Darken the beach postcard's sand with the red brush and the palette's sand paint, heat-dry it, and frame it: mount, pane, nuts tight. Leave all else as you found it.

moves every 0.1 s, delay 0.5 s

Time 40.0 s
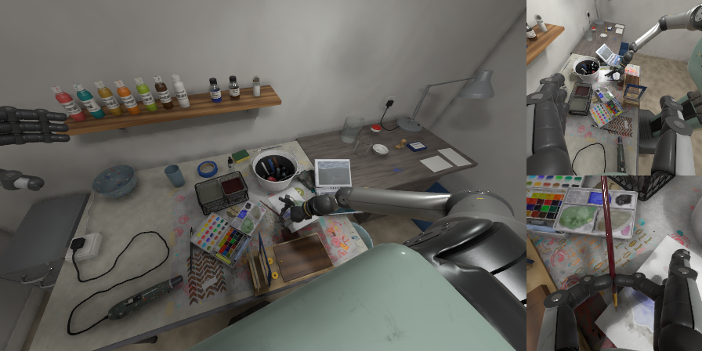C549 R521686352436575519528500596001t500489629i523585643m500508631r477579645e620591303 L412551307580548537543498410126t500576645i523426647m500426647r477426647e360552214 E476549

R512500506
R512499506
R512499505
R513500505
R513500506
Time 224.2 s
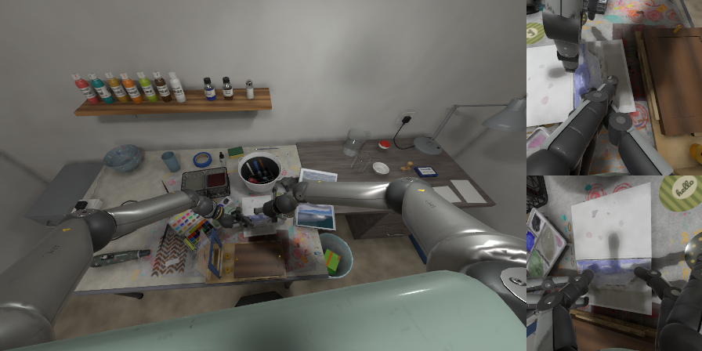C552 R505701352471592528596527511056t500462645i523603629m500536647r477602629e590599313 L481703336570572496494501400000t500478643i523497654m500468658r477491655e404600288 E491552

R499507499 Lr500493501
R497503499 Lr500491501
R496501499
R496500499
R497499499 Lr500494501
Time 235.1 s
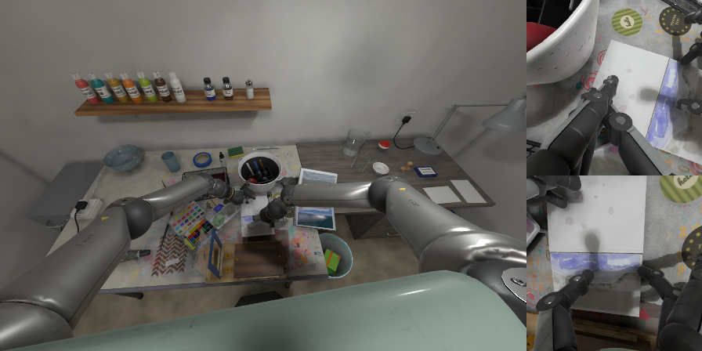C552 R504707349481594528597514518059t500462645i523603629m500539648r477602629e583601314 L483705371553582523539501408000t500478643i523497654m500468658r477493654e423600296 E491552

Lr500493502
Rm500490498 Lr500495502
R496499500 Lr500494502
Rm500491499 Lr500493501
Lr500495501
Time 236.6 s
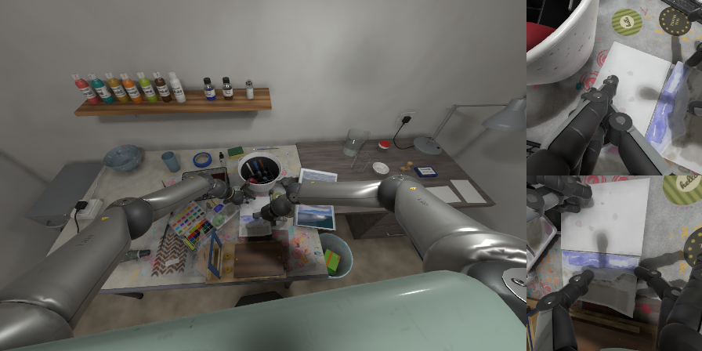C552 R503702349470592526595526517056t500462645i523603629m500536646r477602629e591598312 L483705371553582523539501408000t500478643i523497654m500468658r477492655e423601296 E491552

R499493499498500510500m500507501
R499493499499500509500 Lr500489500
R498493499499500509500 Lr500488501
R498493499499500508500 Lr500492501
R497493500499500507500m500501500
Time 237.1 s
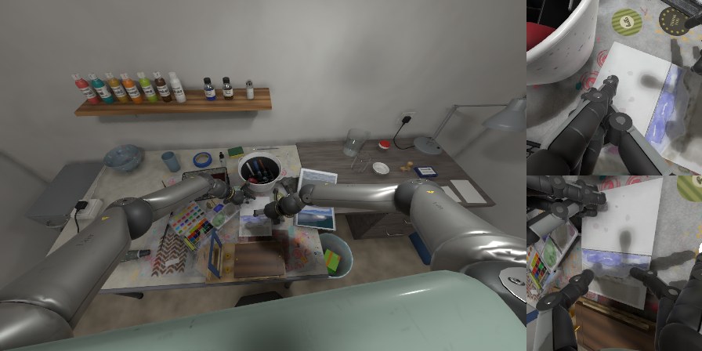C552 R502697349452585522587546516049t500462645i523603629m500529646r477602629e599598308 L483705371553582523539501408000t500478643i523497654m500468658r477492656e423601296 E491552

R496495499499500506500 Lr500493502
R495498498499500504500 Lr500494502
R494500498 Lr500494503
R494503499 Lr500494503
R496505499500500498500 Lr500494502
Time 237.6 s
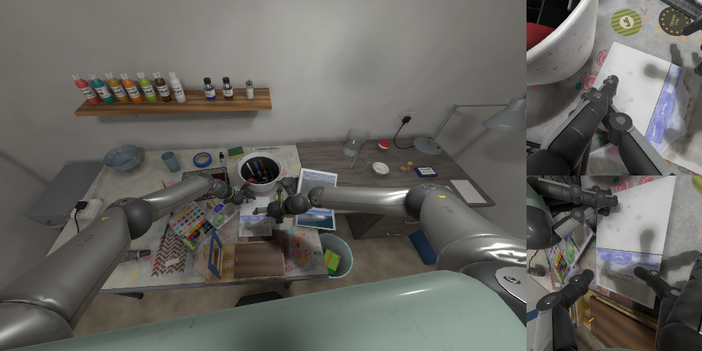C552 R500694348438576520579560515056t500462645i523603629m500535647r477602629e603598305 L483705370553582523539501408000t500478643i523497654m500468658r477488654e423601296 E491552

R497506499501500496500 Lr500490502
R498507500501500493500 Lr500492502
R499507499502500489500 Lr500491502
R498506499503500485500 Lr500492502
R498505500503500486500 Lr500495501
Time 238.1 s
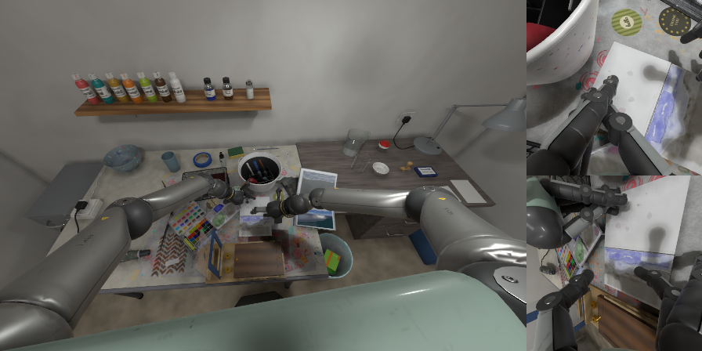C552 R498694348435574519576563514056t500462645i523603629m500536647r477602629e602599305 L483705371553582523539501408000t500478643i523497654m500468658r477490655e423601297 E491552

R498503500502500489500
R500502499501500493500
Lr500496501
hold
Lr500496501
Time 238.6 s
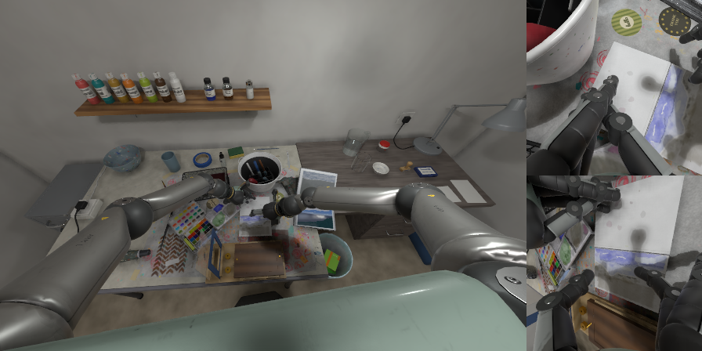C552 R497698348450584522586548516056t500462645i523603629m500536647r477602629e595599310 L483705371553582523539501408000t500478643i523497654m500468658r477490655e423601297 E491552

hold
R505502500498500496500
R510504501497500492500
R513507501495500488500 Lr500497501
R514509501494499486500
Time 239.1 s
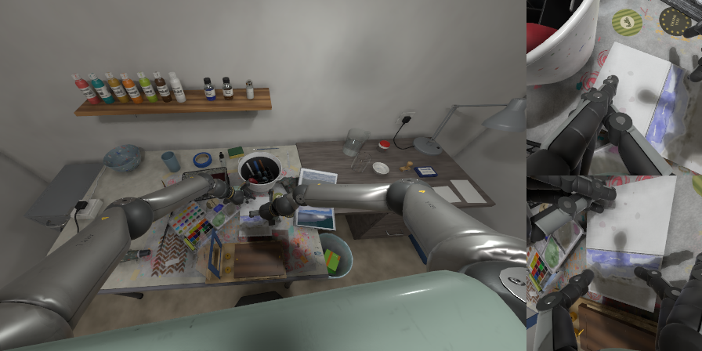C552 R497698348457587524590540517056t500462645i523603629m500536647r477602629e593599311 L483705371553582523539501408000t500478643i523497654m500468658r477491655e423601296 E491552

R512510502494499487500
R509511502495499489500 Lr500496501
R506511501496499492500
R503510500498499495500
R501509500 Lr500495501
R500508499
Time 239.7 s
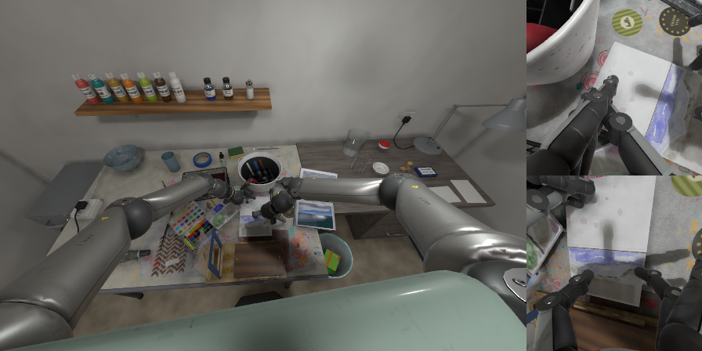C552 R504702348473595516596524515056t500462645i523603629m500536647r477602629e585597315 L483705371553582523539501408000t500478643i523497654m500468658r477491655e423601296 E491552

R497505498
R495502499
R494502499
R494502498
R494501498
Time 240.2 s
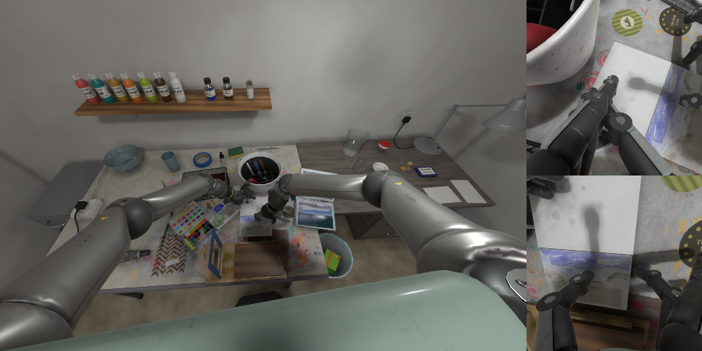C552 R506708349483598512598515515056t500462645i523603629m500536647r477602629e579599316 L483705371553582523539501408000t500478643i523497654m500468658r477491655e423601296 E491552

R494501498
R495500498m500496501
R496498498
R497496499m500492500
R497495499m500491500
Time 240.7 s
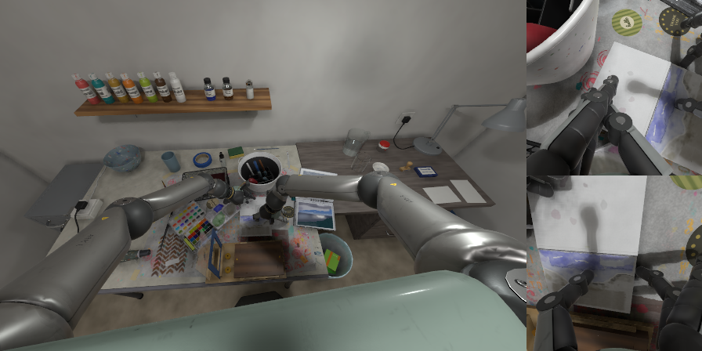C552 R504708349484598512598514515059t500462645i523603629m500539646r477602629e576599317 L483705371553582523539501408000t500478643i523497654m500468658r477491655e423601297 E491552

R497494499m500490499
R497495499m500492499
R497494500500500502500m500492499
R497494500m500491499
R497495500
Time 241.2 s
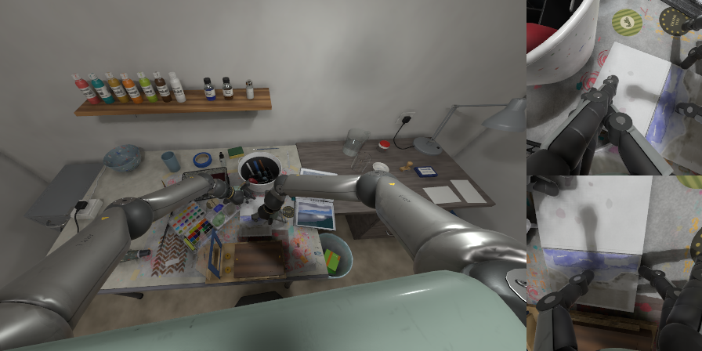C552 R503707348484598512598514515060t500462645i523603629m500540647r477602629e576599317 L483705371553582523539501408000t500478643i523497654m500468658r477491655e423601296 E491552

R497495500500500502500m500490499
Rm500490498
R498498500500500501500m500489498
hold
hold
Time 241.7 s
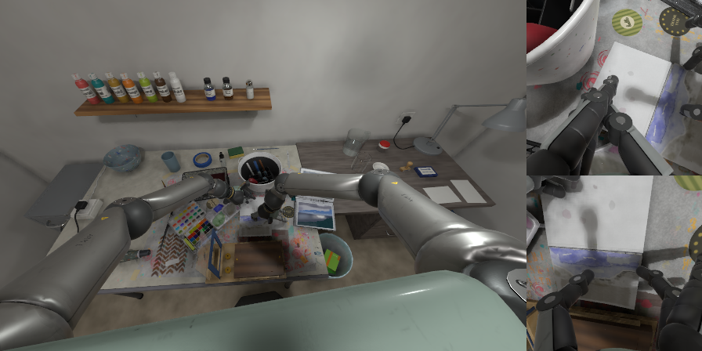C552 R502705348483598511598516515059t500462645i523603629m500539647r477602629e577598317 L483705371553582523539501408000t500478643i523497654m500468658r477491655e423601296 E491552

R497498500500500502500
R497496500500500503500m500490499
R497495500499500504500 Lr500495502
R496494500499500505500
R496494499499500507500
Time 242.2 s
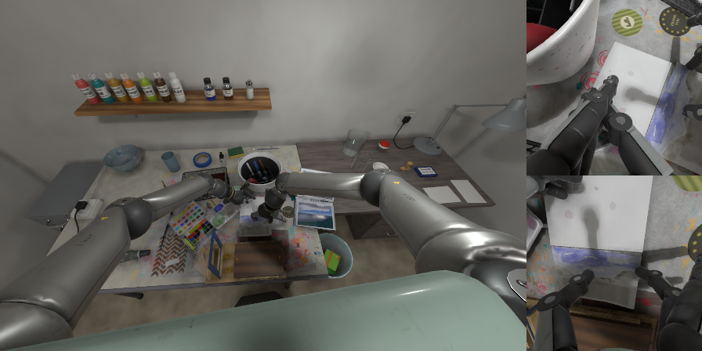C552 R502704348482598511598516515057t500462645i523603629m500537647r477602629e578598317 L483705371553582523539501408000t500478643i523497654m500468658r477491655e423601296 E491552

R497494499499500508500 Lr500499500
R497494499499499509500 Lr500501500
R500494500499500509500m500503500 Lr500493501
R500494500499500509500m500507501
R501494500499500509500m500507501
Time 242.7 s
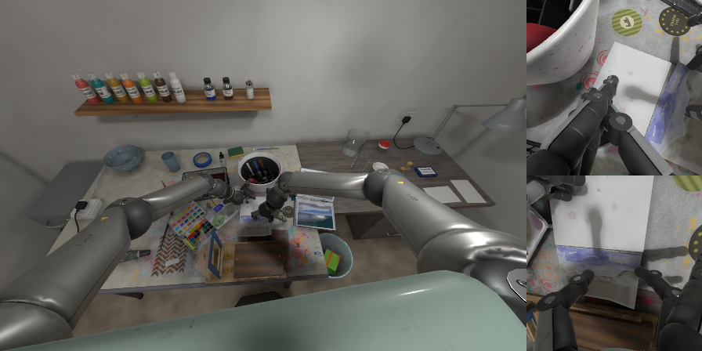C552 R502703348478597510597521514057t500462645i523603629m500536647r477602629e580597317 L483705371553582523539501408000t500478643i523497654m500468658r477491656e423601296 E491552

R501494500499500508500
R500496499499500506500m500502500 Lr500493501
R500498500
Rm500501500
hold
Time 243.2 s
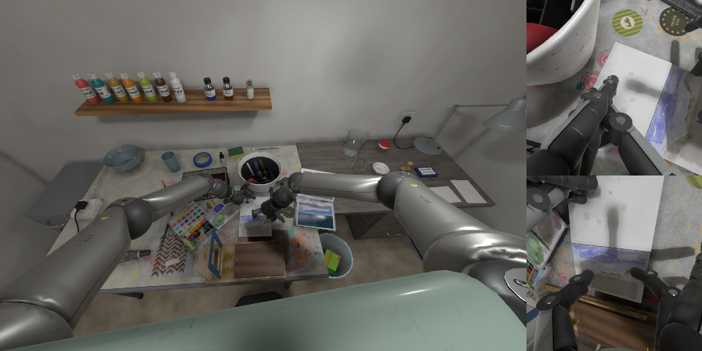C552 R501700348462592508592537514053t500462645i523603629m500533646r477602629e590597314 L483705371553582523539501408000t500478643i523497654m500468658r477491656e423601296 E491552

hold
R498501499500500495500t500499500m500502500
R496503499499499491500 Lr500494502
R493503499499499489500t500495500m500505500
R493503500499499489500t500498500m500501500
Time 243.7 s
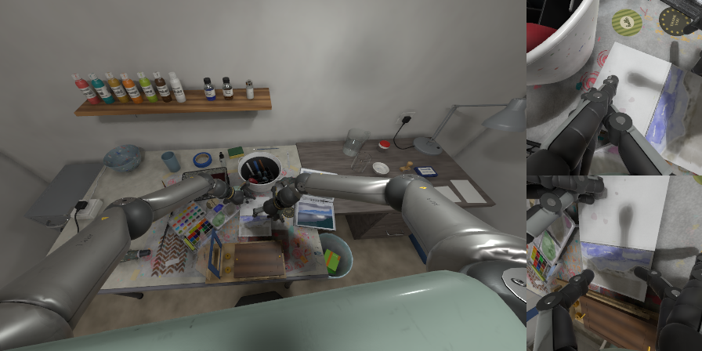C552 R501698348455589507589544513056t500462645i523603629m500536647r477602629e592597313 L483705371553582523539501408000t500478643i523497654m500468658r477490655e423601296 E491552

R494503499499499488500t500496500m500504500
R496503499498499489500t500494500m500506500 Lr500492501
R497501500499499493500t500490500m500510500
Rt500488500m500511500
Rt500488500m500512500 Lr500494501
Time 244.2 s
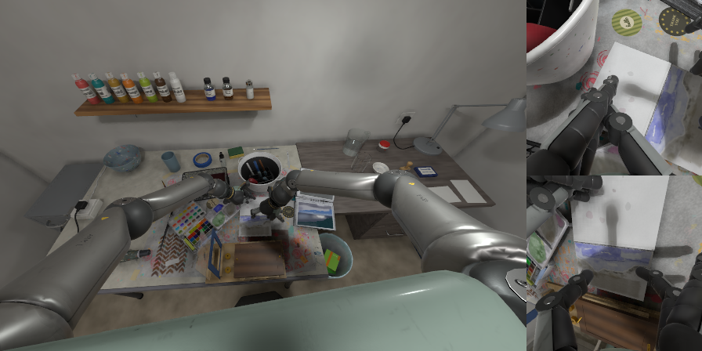C552 R499700348469595505594530514062t500460645i523603629m500539647r477602629e583597317 L483705371553582523539501408000t500478643i523497654m500468658r477491656e423601296 E491552

Rt500488500m500511500
R500503499500500499500t500488500m500511500
R499506499501500497500t500488500m500511500
R499509499501500495500t500490500
R499511500501500494500t500493499
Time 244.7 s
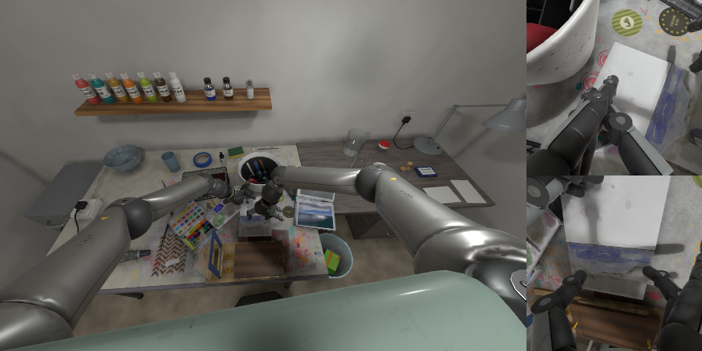C552 R498701348479598504597520515086t500448645i523603629m500551647r477602629e575596319 L483705371553582523539501408000t500478643i523497654m500468658r477490655e423601296 E491552

R499511500t500497499
R499509499500500498500t500500499
R501508499 Lr501495502
R500507499
R500506500t500499500
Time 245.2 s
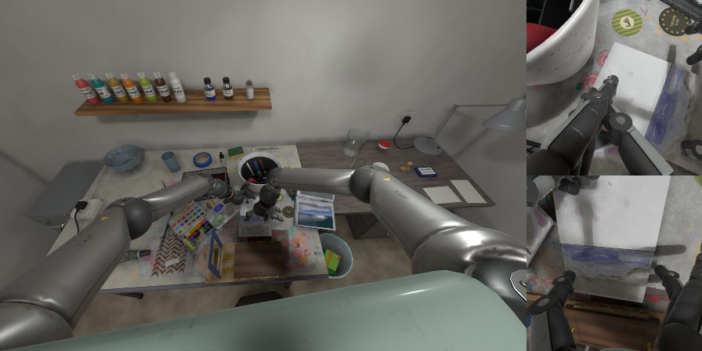C552 R498705348485599505598514515115t500433645i523603629m500565647r477602629e569597319 L483705371553582523539501408000t500478643i523497654m500468658r477490655e423601296 E491552

R501505499
R502505499 Lr501494501
R502505499500500501500
hold
Rm500498500 Lr501495501
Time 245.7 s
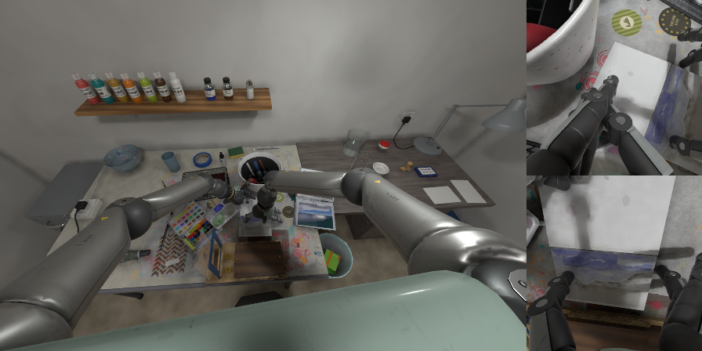C552 R497708348488599505598512515116t500433645i523603629m500567646r477602629e566599319 L483705371553582523539501408000t500478643i523497654m500468658r477490656e423601297 E491552

hold
R500503499m500498501
R499502499
R497501499 Lr501495501
R497500499 Lr501495501
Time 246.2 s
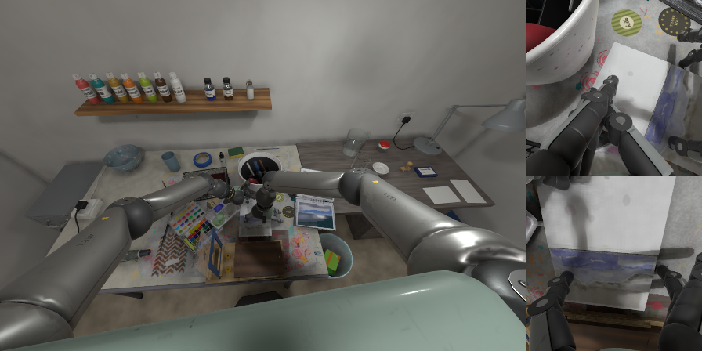C552 R498709348489599505598510515117t500432645i523603629m500567646r477602629e565599319 L483705371553582523539501408000t500478643i523497654m500468658r477490656e423601297 E491552

R496499499500500503500m500495502 Lr501495501
R497498499499500504500
R499497499499500506500m500494502 Lr501494501
R501495499499500509500m500493502 Lr501494501
R502495499499500510500m500491502 Lr501494501
R502495499498500511500
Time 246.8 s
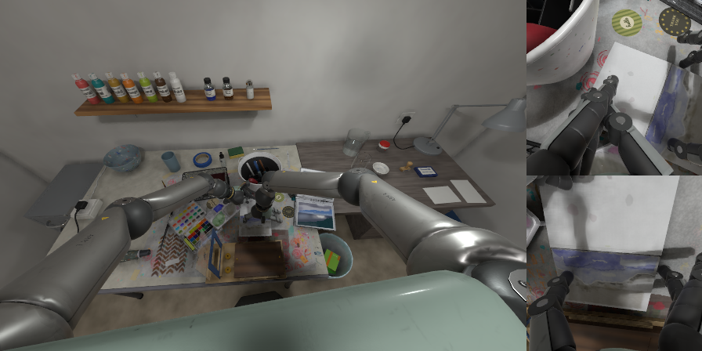C552 R496708347488599505598511515119t500432645i523603629m500569646r477602629e564599319 L483705371553582523539501408000t500478643i523497654m500468658r477491656e423601296 E491552

R501495499498500511500m500491502 Lr501495501
R501495499498500511500m500491502 Lr501495501
R501495499498500510500m500490503 Lr501495501
R501495500499500510500 Lr501495501
R501494500499500510500m500490503 Lr501495501
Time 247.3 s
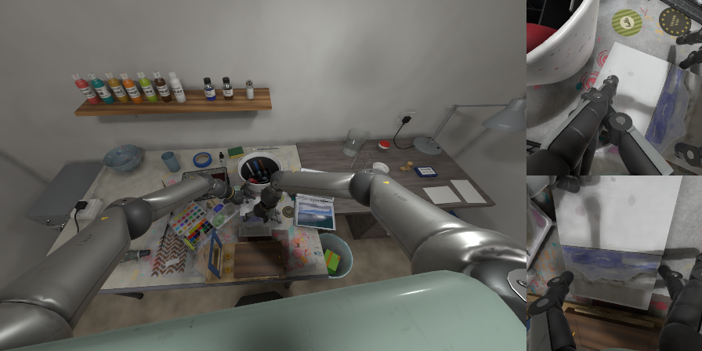C552 R497706347475597503596525514119t500432645i523603629m500569646r477602629e574599318 L483705371553582523539501408000t500478643i523497654m500468658r477491656e423601296 E491552

R500494500499500509500 Lr501495501
R500494500499500509500m500490502 Lr501495501
R500493499499500509500m500490502 Lr501495501
R500493499499499509500 Lr501495501
R500494500499499508500 Lr501495501
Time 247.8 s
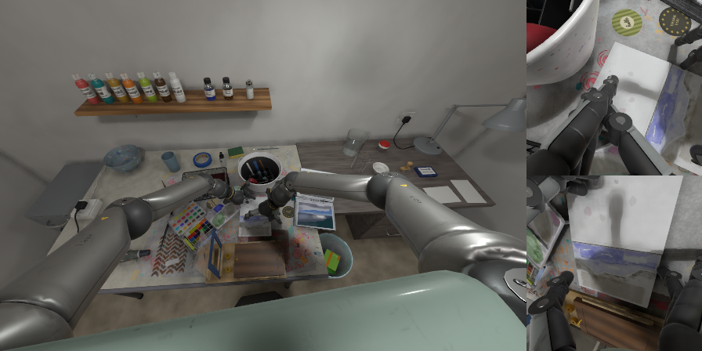C552 R498703348461592501591539514118t500432645i523603629m500568646r477602629e582599316 L483705371553582523539501408000t500478643i523497654m500468658r477491655e423601296 E491552

R500494500498500508500m500495501 Lr501495501
R500493500499500509500 Lr501495501
R500493500499500509500 Lr501495501
R499492500499500508500 Lr501495501
R499493500499500508500m500493502 Lr501495501
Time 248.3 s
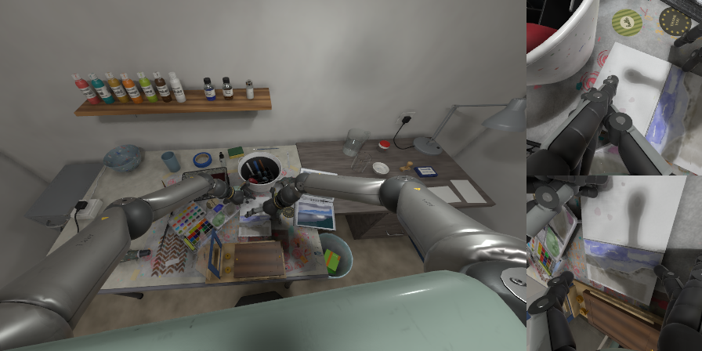C552 R499700347447585499584553513114t500432645i523603629m500564647r477602629e590599312 L483705371553582523539501408000t500478643i523497654m500468658r477491655e423601296 E491552

R499493500499500508500 Lr501495501
R499494500499500507500 Lr501495501
R498495500499500506500m500491502 Lr501495501
Rm500490502 Lr501495501
Rm500489502 Lr501496501
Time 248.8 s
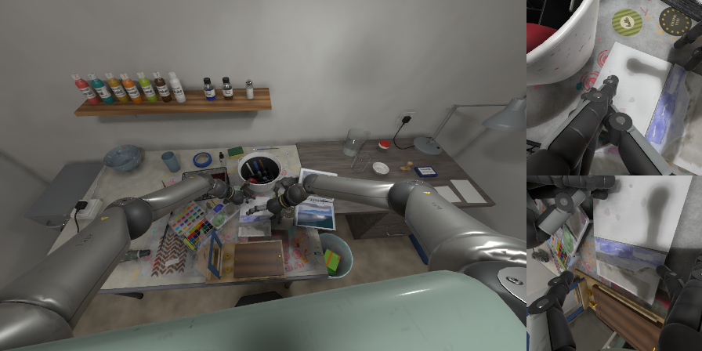C552 R499697348435576497576564511117t500432645i523603629m500567646r477602629e595599309 L483705371553582523539501408000t500478643i523497654m500468658r477491655e423601296 E491552

Lr501496501
R497499499m500489502 Lr501496501
Rm500489503 Lr501496501
R497499499 Lr501495501
R499498499m500495501 Lr501495501
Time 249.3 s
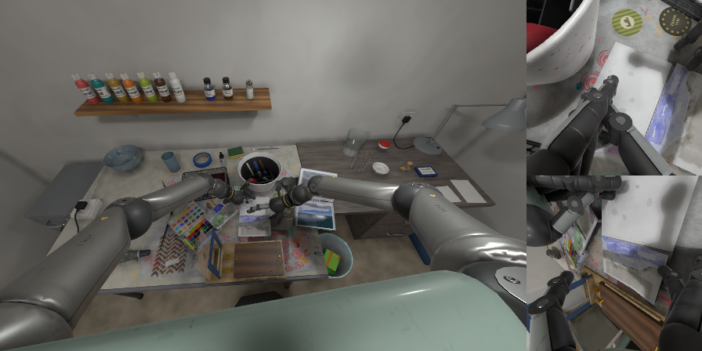C552 R500695348430572496571570510118t500432645i523603629m500568646r477602629e597600308 L483705371552582523539501408000t500478643i523497654m500468658r477491655e423601296 E491552

R502497500m500505499 Lr501495501
R502496500m500508498 Lr501495501
R500496500 Lr501495501
R499496500 Lr501495501
R499495499 Lr501495501
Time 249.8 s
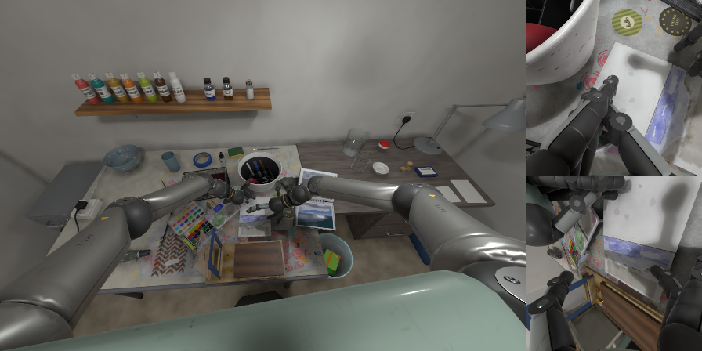C552 R499694348430571496571570510108t500432645i523603629m500558648r477602629e597600308 L483705371553582523539501408000t500478643i523497654m500468658r477491656e423601296 E491552

R499495499 Lr501495501
R498495500 Lr501495501
R498495500 Lr501495501
R497495499 Lr501495501
R497495499 Lr501495501
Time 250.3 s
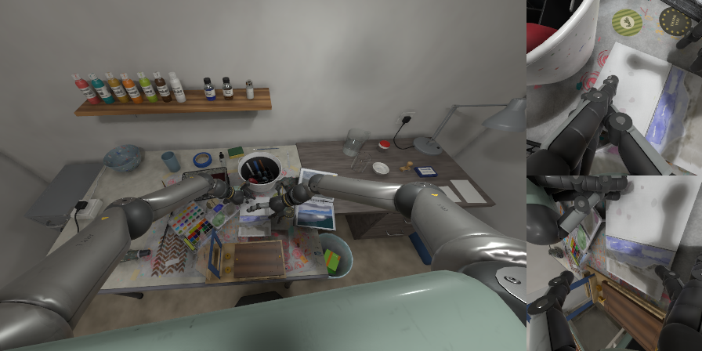C552 R499692348430571496570570510115t500432645i523603629m500565647r477602629e598599308 L483705371553582523539501408000t500478643i523497654m500468658r477491656e423601296 E491552

R497496499 Lr501495501
R498497499 Lr501495501
R499498499 Lr501495501
Lr501495501
Lr501495501
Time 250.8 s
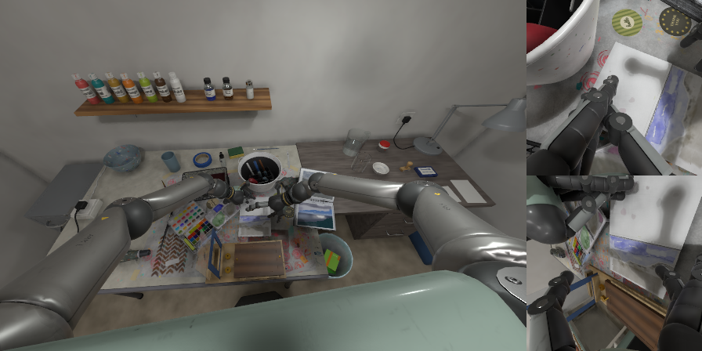C552 R498690348430571496570570510115t500432645i523603629m500565647r477602629e599598308 L483705371553582523539501408000t500478643i523497654m500468658r477491656e423601296 E491552

Lr501495501
Rt500504500m500498500 Lr501495501
R501502500501500498500t500505501m500496501 Lr501495500
R503504500502500495500t500508501i500496503m500490502r500497503 Lr501495500
R504506500503501492500t500502500i500499500m500498500r500501500 Lr501495501
R506508500503501490500t500504499i500501499m500497499 Lr501497500
R506509500503501490500t500506500m500496499r500501499e494501503 Lr501496501
R505508500503501490500t500509500m500492500e493502503 Lr501497501
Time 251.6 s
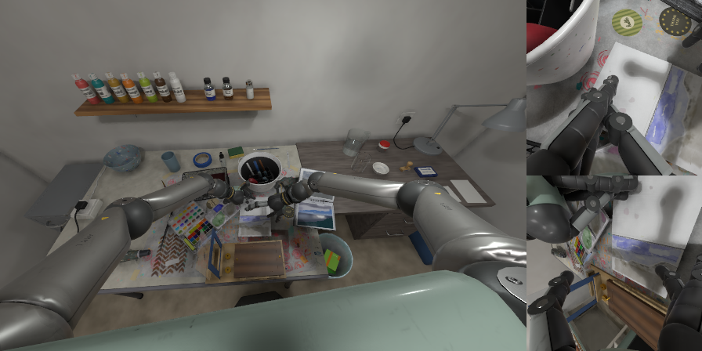C552 R498689348430571496571570510112t500434645i523603629m500564647r477602629e599598309 L483705371553582523539501408000t500478643i523497654m500468658r477491656e423601296 E491552

R505509499503501489500t500509500m500490500 Lr501498501
R506509500503501489500t500508500m500489500 Lr501497501
R506509500503501489500t500506500m500489500 Lr501497501
R505509500503501489500t500506500m500489500 Lr501497501
R503510500503501489500t500507500m500495500 Lr501497501
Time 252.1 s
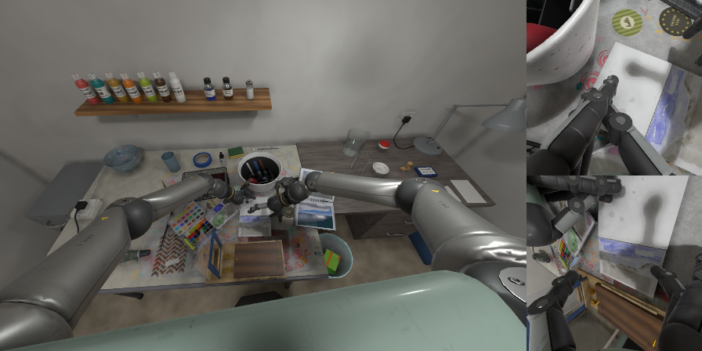C552 R501693348440580501580559512100t500440645i523602629m500558647r477602630e598597310 L483705371553582523539501408000t500478643i523497654m500468658r477490655e423601296 E491552

R502510501503500488500t500508500m500495500 Lr501497501
R501511500502500487500t500508500m500496500 Lr501496501
R500511499502500487500t500508500 Lr501496501
R500511499502500489500t500501500i500499501m500492499r500501499 Lr501496501
R500510499502500491500t500500499i500500501m500499500r500502498 Lr501496501
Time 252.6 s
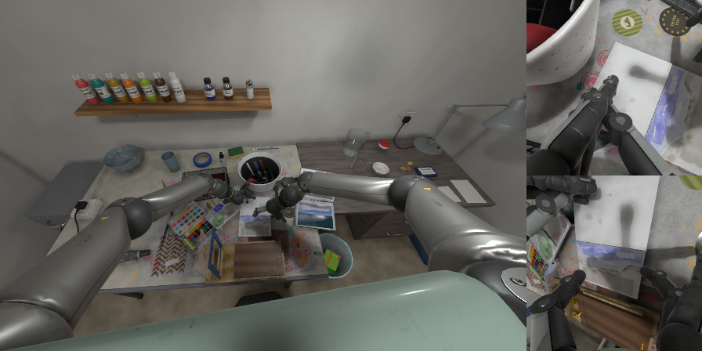C552 R504699348459591507591539514072t500451645i523603629m500541647r477601631e592597313 L483705371553582523539501408000t500478643i523497654m500468658r477491655e423601296 E491552

R500509500501500495500t500503500 Lr501496501
R499508500500500498500r500503497 Lr501496501
R499507499t500503500 Lr501496501
R497505499i500501499 Lr501496501
R496502499 Lr501496501
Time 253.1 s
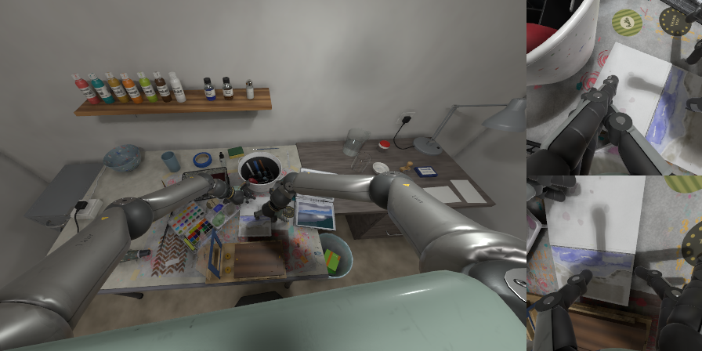C552 R506705348480597511597519515057t500459645i523603629m500534647r477600631e581599316 L483705371553582523539501408000t500478643i523497654m500468658r477491655e423601296 E491552

R494502498 Lr501496501
R493502498 Lr501495501
R493501498m500498500 Lr501494501
R495500498m500496500 Lr501494501
R496498499m500494500 Lr501494501
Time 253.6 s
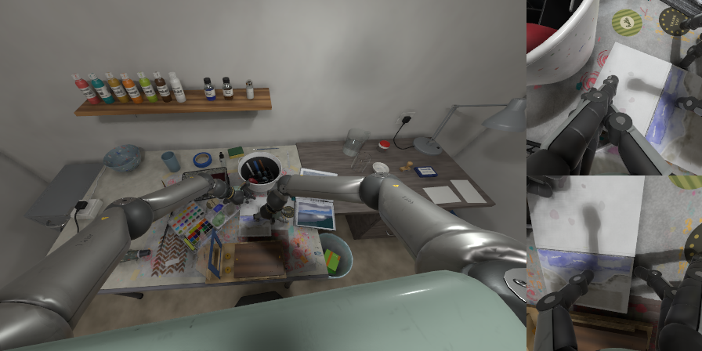C552 R505708349483598511598515515057t500462645i523601630m500536646r477600631e578600316 L483705371553582523539501408000t500478643i523497654m500468658r477491656e423601296 E491552

R497496499m500493500 Lr501494501
R497495499m500491500 Lr501494501
R497495499m500491500 Lr501495501
R498495499m500492500 Lr501495501
R498494499 Lr501495501
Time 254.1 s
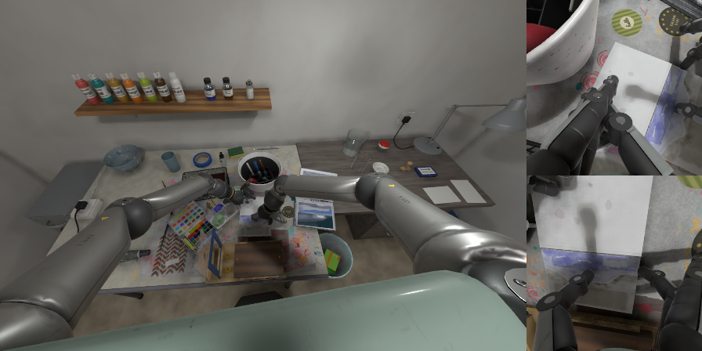C552 R503708348484598512598514515061t500462645i523601630m500541646r477600631e575600317 L483705371553582523539501408000t500478643i523497654m500468658r477491656e423601296 E491552

R497494499500500502500m500491499 Lr501495501
R497495499 Lr501495501
R497496499m500491499 Lr501495501
Rm500490499 Lr501495501
Rm500490498 Lr501495501
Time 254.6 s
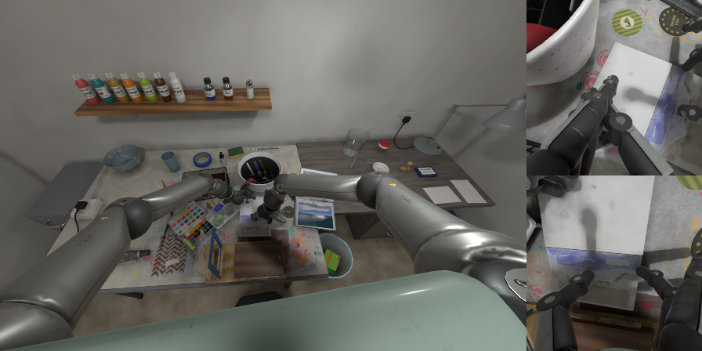C552 R502706348483598511598515515058t500462645i523601630m500538647r477600631e576599317 L483705371553582523539501408000t500478643i523497654m500468658r477491656e423600296 E491552

R498498499 Lr501495501
Rm500490498 Lr501495501
R498499499500500502500m500490498 Lr501495501
R498498500499500504500 Lr501495501
R498497500499500505500 Lr501495501
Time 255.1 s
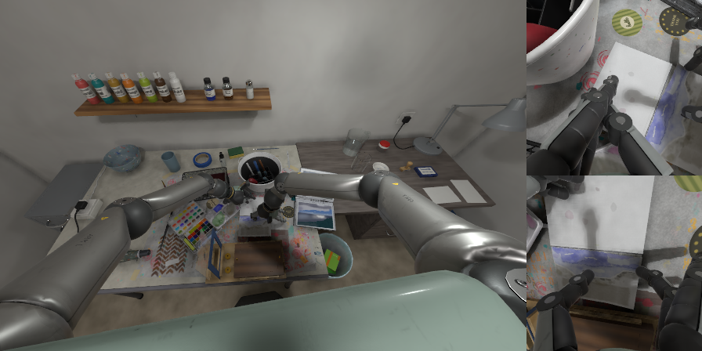C552 R502705348482598512598516515058t500462645i523601630m500538647r477600631e577599317 L483705371553582523539501408000t500478643i523497654m500468658r477491656e423601296 E491552

R499497499499500507500 Lr501495501
R499496499499500509500 Lr501495501
R500496499498499510500 Lr501495500
R500496499498499510500m500492499 Lr501495500
R501496500499500510500m500499500 Lr501495501
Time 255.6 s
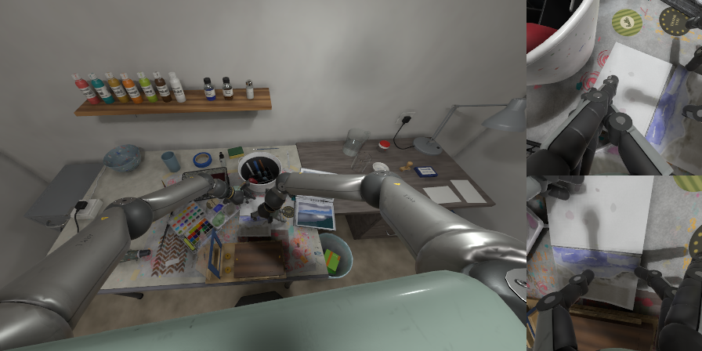C552 R502704348480597511597519514056t500462645i523601630m500536646r477600631e579599316 L483705371553582523539501408000t500478643i523497654m500468658r477491656e423601296 E491552

R502496500499500510500m500506501 Lr501493502
R502496500499500508500m500507501 Lr501493502
R502497500499500506500m500505501 Lr501496501
Lr501496501
Lr501497501
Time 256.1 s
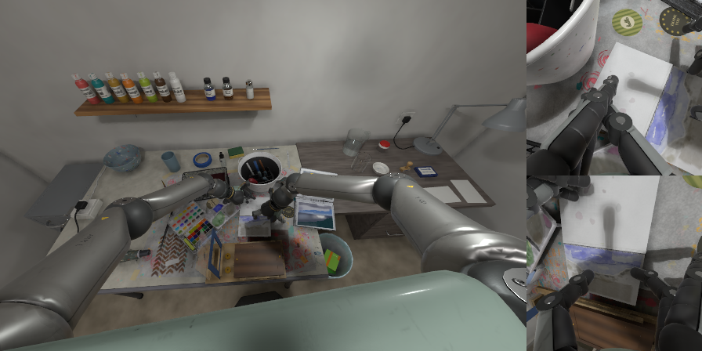C552 R502702348467594508594532514049t500462645i523601630m500529645r477600631e586599314 L483705371553582523539501408000t500478643i523497654m500468658r477490655e423601296 E491552

Lr501497501
Lr501496501
Rt500499500m500502500 Lr501496501
R499499499t500497500m500504500 Lr501496501
R498498499500500499500t500499500m500502500 Lr501495501
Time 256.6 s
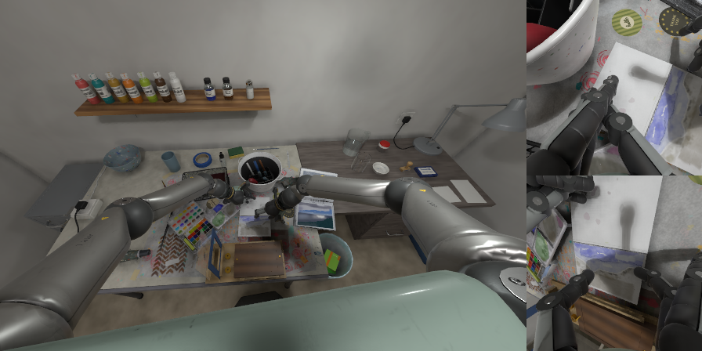C552 R503701348455589507589544514055t500462645i523601630m500535647r477600631e592599311 L483705371553582523539501408000t500478643i523497654m500468658r477491655e423601296 E491552

R496497500499500498500t500496500m500504500 Lr501495501
R496497500498499498500t500498500m500501500 Lr501495501
R496497500499499498500t500495500m500504500 Lr501495501
R496497500499499498500t500498500m500501500 Lr501495501
R496497499499499498500t500496500m500504500 Lr501495501
R496497499499499498500t500499500m500502500 Lr501495501
R496498498498499497500t500495500m500505500 Lr501495501
